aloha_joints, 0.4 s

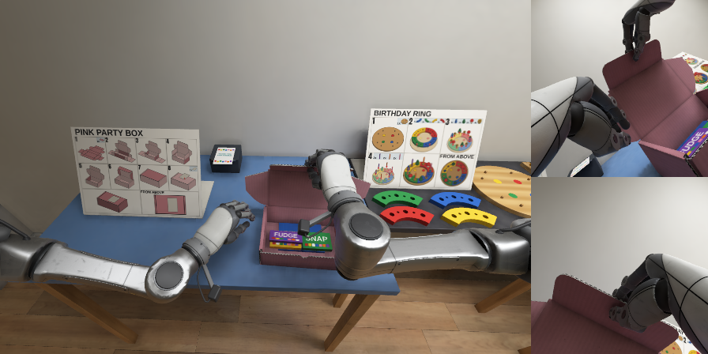R joints 49 53 -78 137 -34 -87 101, 575 -115 1069, 79 16 -59, 61 -5 79, 0, tips 18 44 133, 25 58 136, 7 58 136, -12 58 132. L joints 52 57 -99 126 -55 -60 116, 510 51 941, 63 -42 -65, -54 36 -76, 4, tips 17 -40 134, 25 -61 136, 7 -61 136, -11 -61 132. Torso joints 721. Base. Head 0 41. Camera 137 0 1427, 75 0 -66, 0 -100 0
[0.901, 0.995, -1.722, 2.204, -0.967, -1.043, 2.031, 0.04, 0.017, -0.040, 0.134, 0.025, -0.061, 0.136, 0.007, -0.061, 0.136, -0.011, -0.061, 0.132, 0.854, 0.930, -1.353, 2.387, -0.589, -1.524, 1.761, 0.00, 0.018, 0.044, 0.133, 0.025, 0.058, 0.136, 0.007, 0.058, 0.136, -0.012, 0.058, 0.132, 0.721, 0.000, 0.000, 0.000, 0.001, 0.722]

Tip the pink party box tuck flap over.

[0.871, 0.853, -1.753, 2.174, -0.933, -1.126, 1.942, 0.04, 0.017, -0.040, 0.134, 0.025, -0.061, 0.136, 0.007, -0.061, 0.136, -0.011, -0.061, 0.131, 0.852, 0.928, -1.354, 2.379, -0.584, -1.521, 1.764, 0.00, 0.018, 0.057, 0.128, 0.022, 0.046, 0.131, 0.006, 0.051, 0.133, -0.011, 0.053, 0.131, 0.720, 0.000, 0.000, 0.000, 0.002, 0.722]
